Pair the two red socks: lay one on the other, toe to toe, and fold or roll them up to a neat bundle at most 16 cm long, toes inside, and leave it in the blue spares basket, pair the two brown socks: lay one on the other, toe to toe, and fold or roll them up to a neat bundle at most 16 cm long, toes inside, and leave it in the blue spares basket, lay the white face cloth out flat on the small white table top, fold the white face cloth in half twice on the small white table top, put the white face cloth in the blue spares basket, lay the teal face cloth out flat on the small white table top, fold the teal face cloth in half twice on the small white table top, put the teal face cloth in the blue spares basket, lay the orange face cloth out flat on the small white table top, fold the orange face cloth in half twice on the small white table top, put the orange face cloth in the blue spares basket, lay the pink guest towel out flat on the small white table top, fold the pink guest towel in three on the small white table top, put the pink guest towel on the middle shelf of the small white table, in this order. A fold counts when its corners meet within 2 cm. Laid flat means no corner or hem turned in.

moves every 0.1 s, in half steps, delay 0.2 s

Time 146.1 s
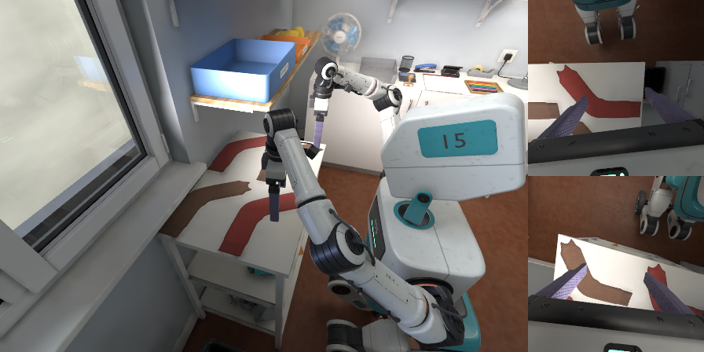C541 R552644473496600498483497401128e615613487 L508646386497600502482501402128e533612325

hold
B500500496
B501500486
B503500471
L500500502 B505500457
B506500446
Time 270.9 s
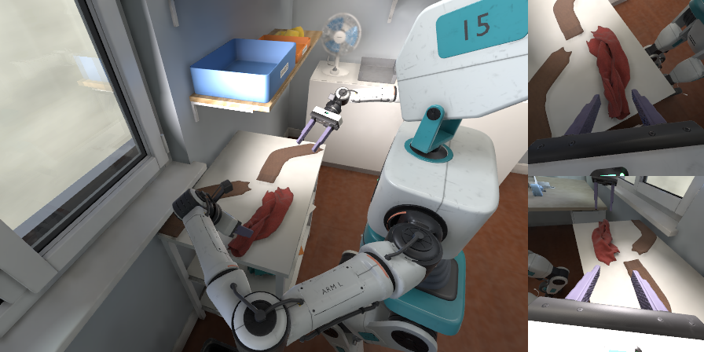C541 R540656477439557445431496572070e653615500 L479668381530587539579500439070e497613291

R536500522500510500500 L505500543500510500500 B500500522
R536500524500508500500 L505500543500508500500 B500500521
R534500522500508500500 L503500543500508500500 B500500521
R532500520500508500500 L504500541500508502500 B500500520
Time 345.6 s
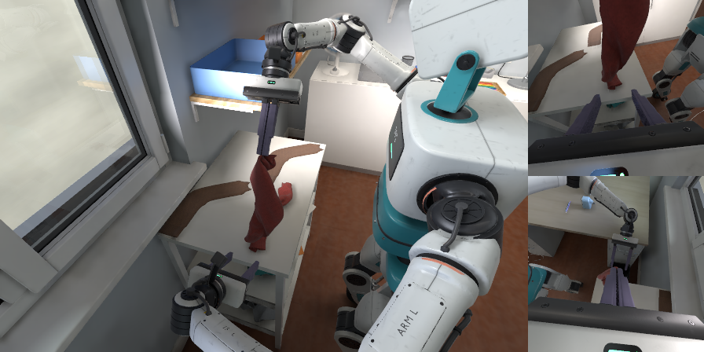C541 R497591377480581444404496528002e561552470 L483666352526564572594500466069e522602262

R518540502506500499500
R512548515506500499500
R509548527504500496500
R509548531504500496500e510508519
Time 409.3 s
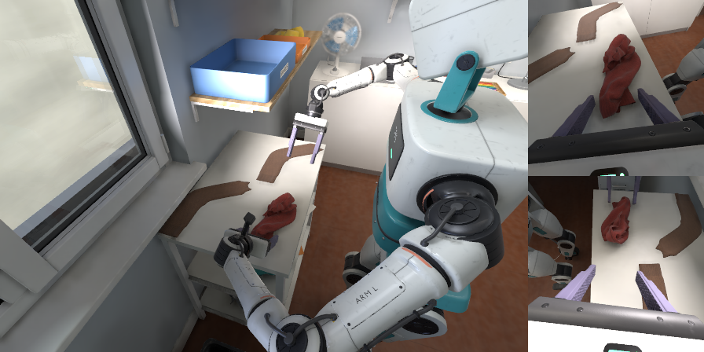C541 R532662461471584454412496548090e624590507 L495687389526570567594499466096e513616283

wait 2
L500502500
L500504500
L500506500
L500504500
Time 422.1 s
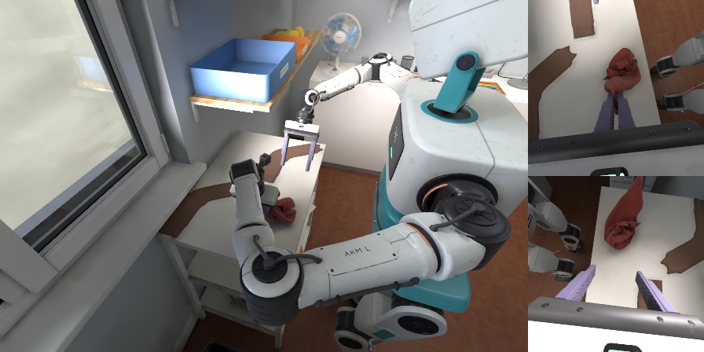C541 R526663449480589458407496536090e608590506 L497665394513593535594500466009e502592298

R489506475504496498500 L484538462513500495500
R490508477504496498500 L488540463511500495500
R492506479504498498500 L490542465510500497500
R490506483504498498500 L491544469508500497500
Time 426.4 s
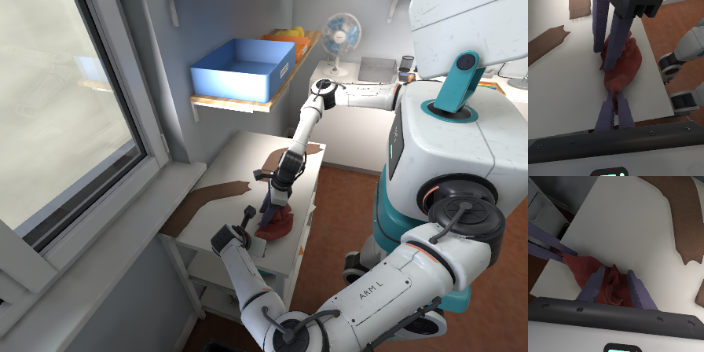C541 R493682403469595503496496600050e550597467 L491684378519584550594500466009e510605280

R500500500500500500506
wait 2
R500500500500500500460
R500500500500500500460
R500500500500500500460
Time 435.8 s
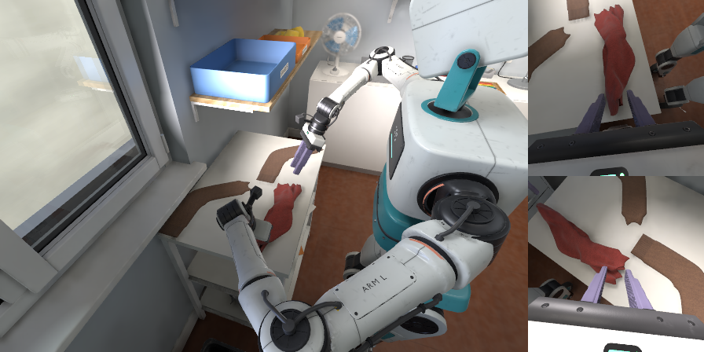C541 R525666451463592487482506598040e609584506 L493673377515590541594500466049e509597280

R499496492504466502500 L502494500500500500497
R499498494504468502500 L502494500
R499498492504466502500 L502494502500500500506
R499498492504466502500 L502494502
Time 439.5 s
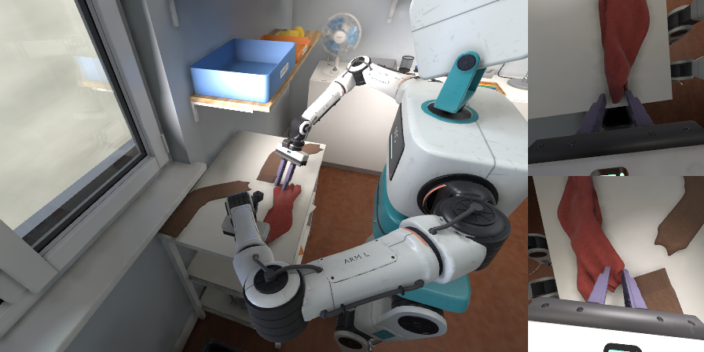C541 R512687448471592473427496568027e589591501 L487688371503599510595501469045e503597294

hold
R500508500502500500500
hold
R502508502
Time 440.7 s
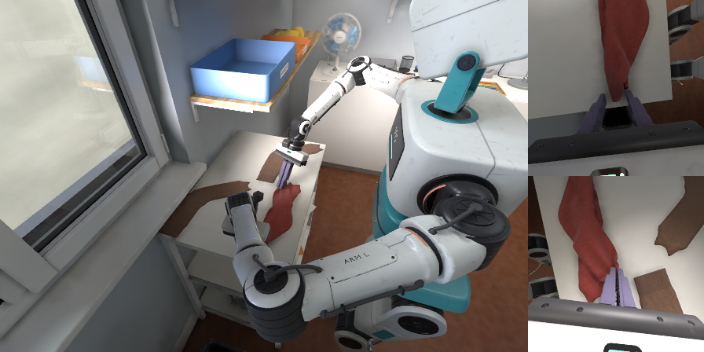C541 R512687448471592473427496568004e589591501 L487688371503599510595501469045e503597294

hold
hold
L500500500500500500460
L500500500500500500460
L500500500500500500460
L498500500500500500460
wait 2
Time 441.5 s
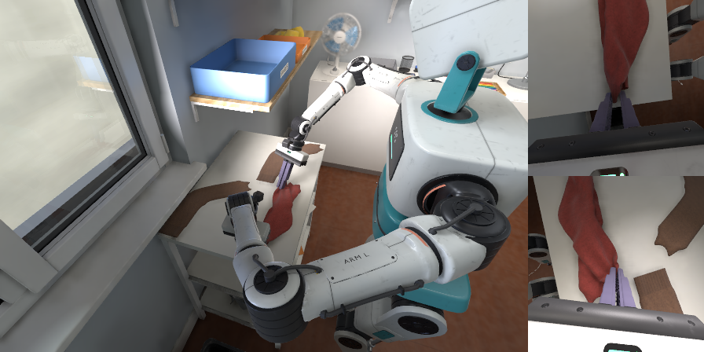C541 R512687448471592473427496568004e589591501 L487688371503599510595501469007e503597294

hold
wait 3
R500482500502502500500 L500480500
R498454498502504500500 L498454500
R495426493500504502500 L490430499500504500500
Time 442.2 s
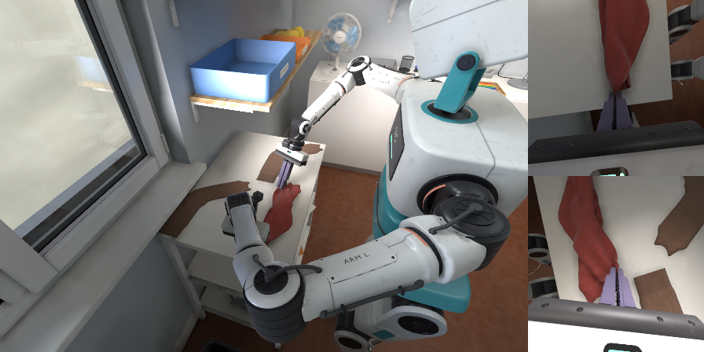C541 R512687448471592473427496568004e589591501 L487688371503599510595501469003e503597294

R493412491498506502500 L482418498498508500500
R489414489498508502500e512460503 L464420500496508500500
R483428488496510502500 L443434504494510501500
R471462491496512502500 L426460510494514503500
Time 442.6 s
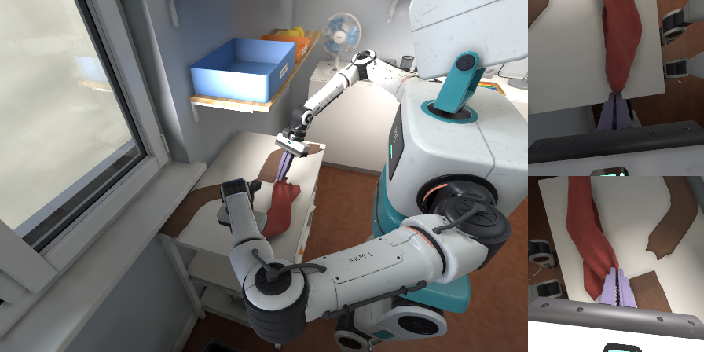C541 R511673447468591475429495571003e592585503 L485674371503600510594501466003e503591293

R462494498498514502500 L420488514494516503500
R464514500498512502500 L432508513494514503500
R472520501498508502500 L453516509496510504500
R486512502 L475512503
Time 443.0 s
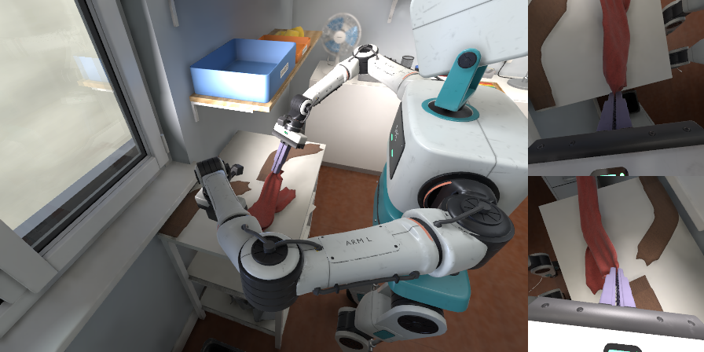C541 R505664445465591476436496577003e590581502 L470665373503600505590500457003e500587302

R496504502
hold
hold
hold
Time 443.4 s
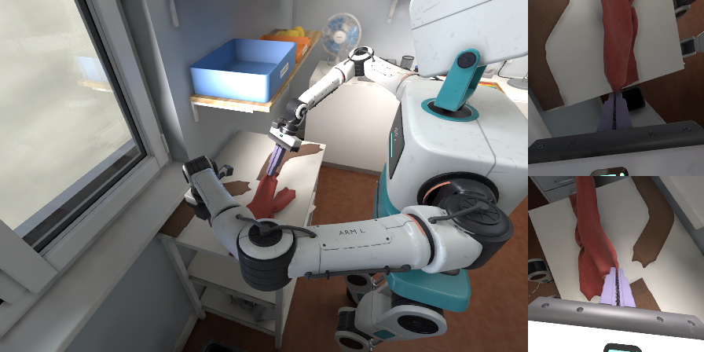C541 R501666446464590476439496579003e587582501 L464667374501600503589500453003e500588308

hold
hold
R489514505500502500500 L483514504498504502500
R479532510500506500500 L465530510498506502500
R468546515500508500500 L452550515496506502500
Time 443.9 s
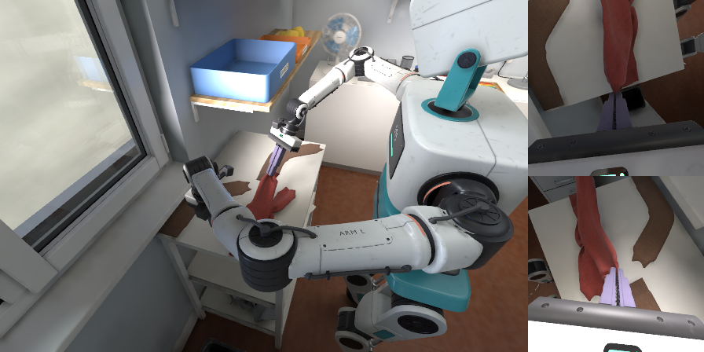C541 R501667446463590476439496579003e587582501 L464667374501600503588501453003e500588308

R462554516502508500500 L444560516495508506500
R462558514502508500500 L446568512493506505500
R466556513502508500500 L451570509493504505500
R479548510 L467560507495504506500
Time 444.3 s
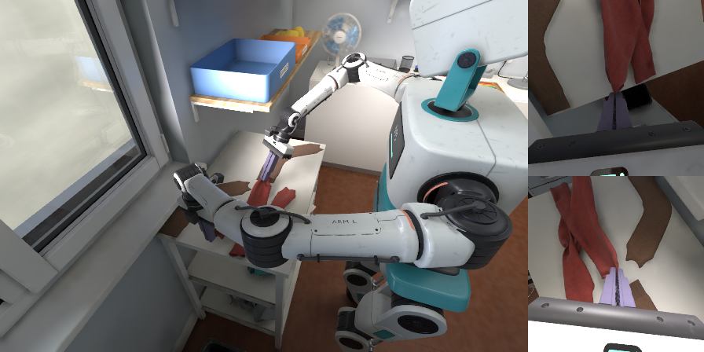C541 R493679449463590479444496583003e580589497 L452680378500600499586499449003e500596325

R491538505502502500500e481514488 L485546504
R498520502 L494524501
R500506500 L498508500500500502500
R500500500
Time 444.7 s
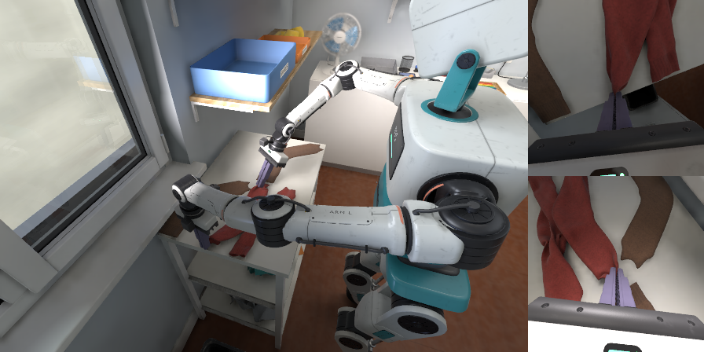C541 R490687450462591480446496584003e576592495 L448690379498600497585500447003e503603335

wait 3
R500502500
L500502500
R500502500 L500504500
R500504500500500498514 L500504500500500500515
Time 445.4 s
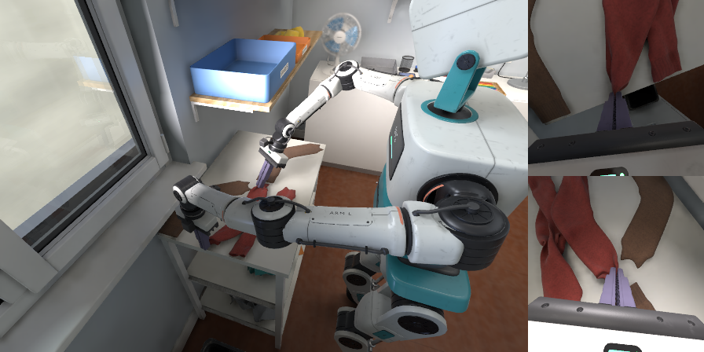C541 R490687451462591481446495584003e576592495 L447690379497600497585501447003e504603335

R500504500500500498508
hold
hold
hold
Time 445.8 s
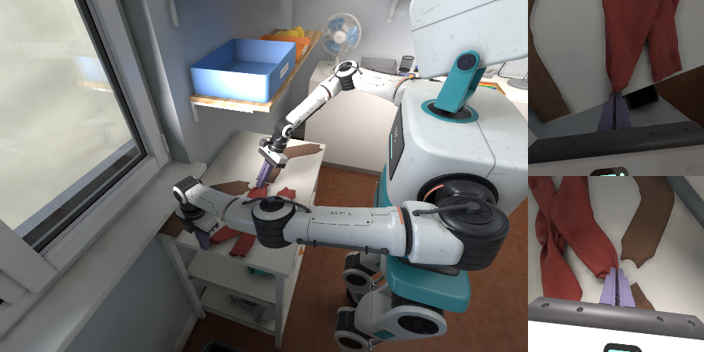C541 R490687450463591481446496584003e575592495 L447691379497600497585501447003e504603335

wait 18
R500504500
hold
hold
hold
hold
R502502500
hold
hold
hold
R500504500
hold
hold
hold
R500502500
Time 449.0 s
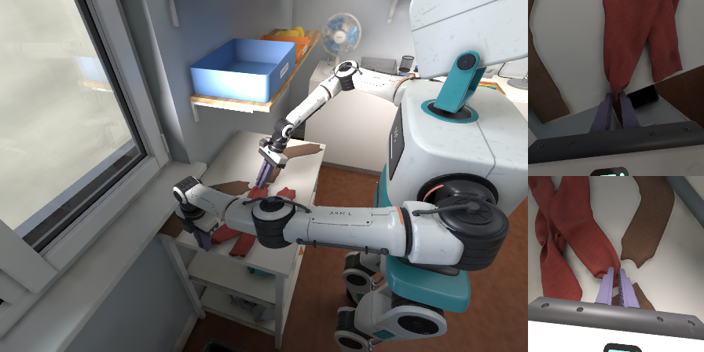C541 R490687450463591481446496584012e575593495 L447691379497600497585501447018e504604335

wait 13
R500504500500500500511 L500500500500500500517
hold
R500502500
hold
hold
hold
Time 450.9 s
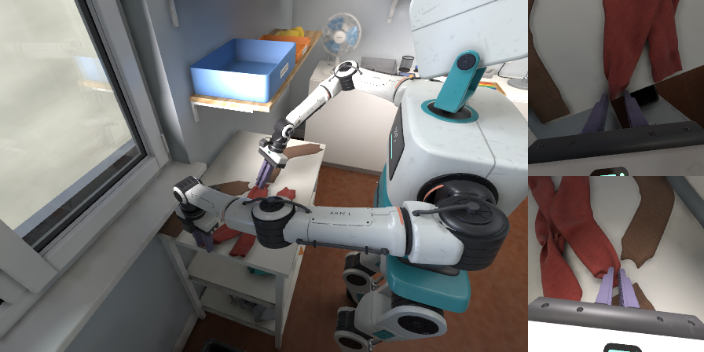C541 R490687450463591481446496584017e575593495 L447691379497600497585501447035e504603335

R500500500500500500512 L500502500500500500517
L500504500
R500502500 L500504500
hold
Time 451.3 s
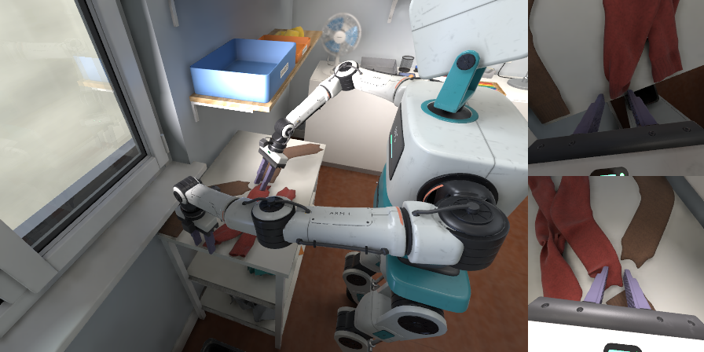C541 R490687450463591481446496584034e575593495 L447691379497600497585501447052e504604335

L500504500
hold
L500504502
hold
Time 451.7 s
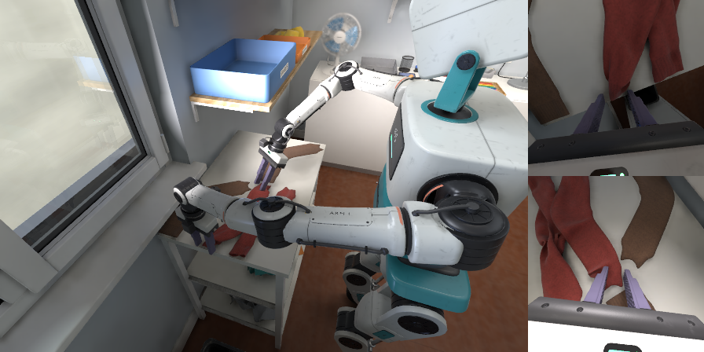C541 R490687450463591481446496584034e576593495 L447692378497600497585501447052e504604336

R500504500 L500504500
hold
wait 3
R500502500
L500502500
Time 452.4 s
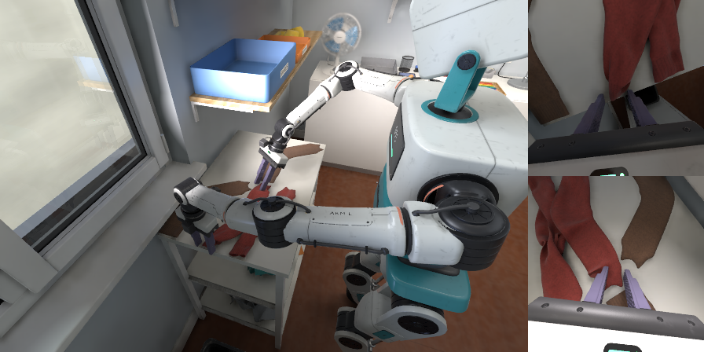C541 R490687450463591481446496584034e576593495 L447692379497600497585501447052e504604336

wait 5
R500504500 L500504500
hold
hold
R500502500 L500502500
hold
hold
hold
R500504502
hold
R500502500500502500497 L500504500
R500502500500502500509
R500504500500500500490
L500502500
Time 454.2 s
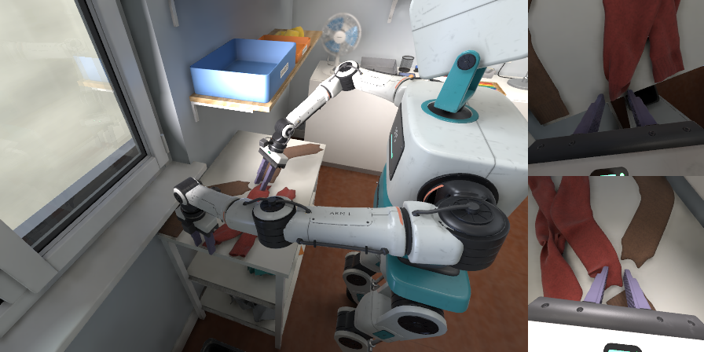C541 R490687450463591481446496584034e576593495 L447692379497600497585501447052e504604336

R500502502
R498502502500500500510
hold
hold
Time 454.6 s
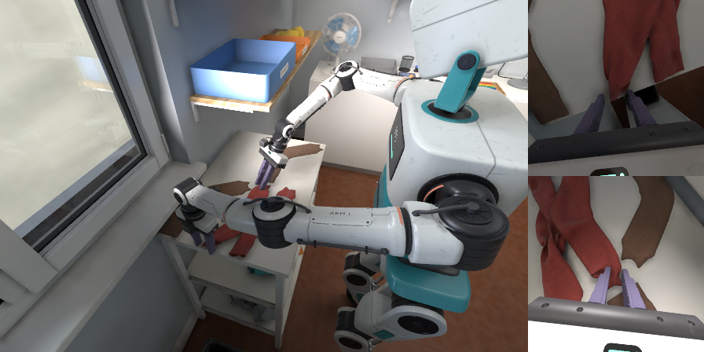C541 R490687450463591480446496584024e576593495 L447692379497600497585501447052e504604336

hold
hold
hold
R504484500500498500500 L502482502502500498500
R508464501500496500500 L506458505504498498500
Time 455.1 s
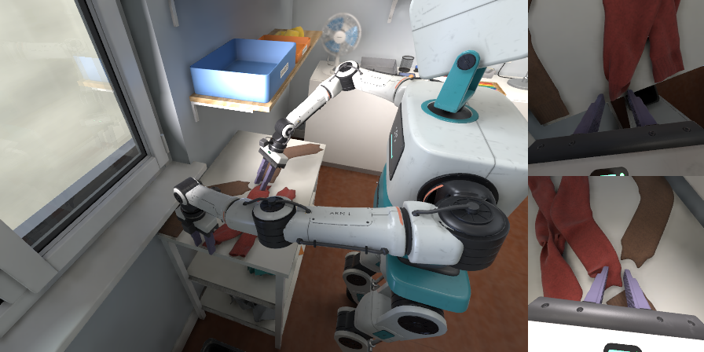C541 R490687450463591480446496584034e576593495 L447692379497600497585501447052e504604336

R518442500500494500505 L516434504508496497500
R530432499500492500500 L530424503511496493503
R546434499500488500500 L544428505515494492500
R561446498500486500500 L560440506517490490494
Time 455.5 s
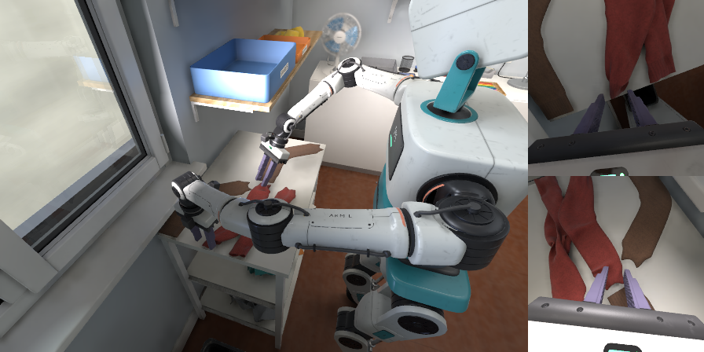C541 R492681451463591479444496583034e579589497 L449684379498600501586502448052e501599329

R573460496500484500496 L570456499517488488500
R577470492500484500500 L575468494517488488489
R565482493500488498500e551488515 L563482493515490490500
R547490497500492498500 L543490495511492493500
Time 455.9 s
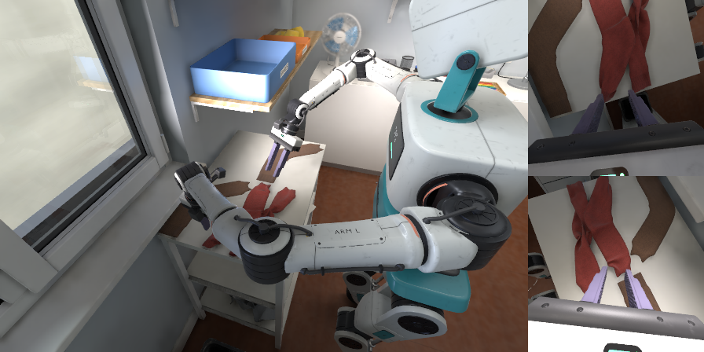C541 R507667450465591476435495576039e596584504 L463670380505599514589502455044e500593306

R524496499498494498500 L523498496
hold
hold
hold
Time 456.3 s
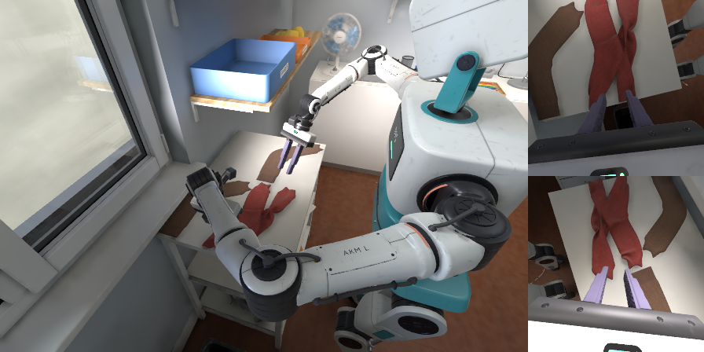C541 R516665449467591473431496572035e601583505 L471667379508598521592501460044e501593299

hold
hold
R499512492502496500500 L515514496498498500495
R498526486502492498503 L529530491496494502488
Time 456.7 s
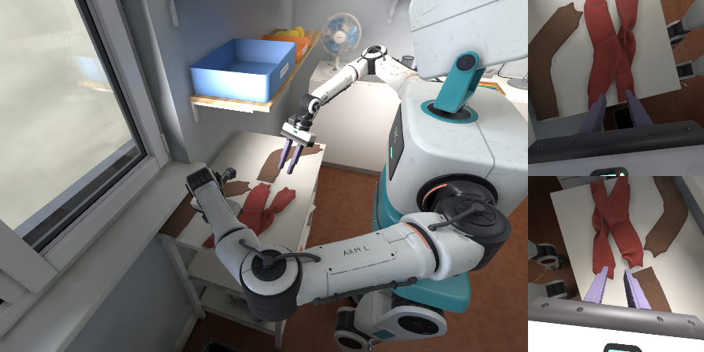C541 R516665449467591473431496572035e601583505 L471668379508598520592501460044e501593299

R498540484502490498500 L536546486492492503500
R498550484502490498500 L538554486489492505485
R499560488504492496500 L532566485489492505500
R499562492504494496503 L522572486492494503500
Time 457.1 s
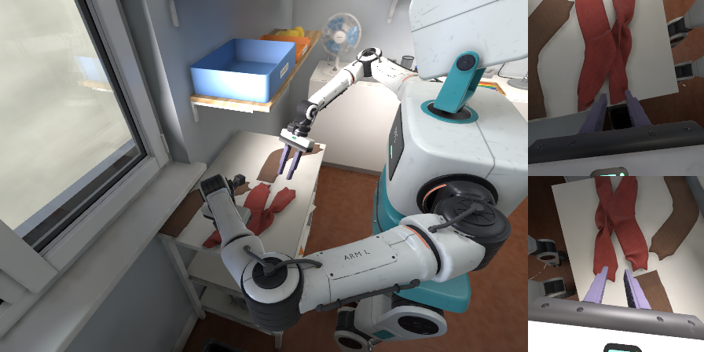C541 R515672446470591473426496567035e596584504 L477675376506599516593501464030e502595297

R498554496502496498496 L511560487494496501500
R498540498e481510492 L503540490496498502500
R498520500e488504495 L498520496
R498506500500500500506
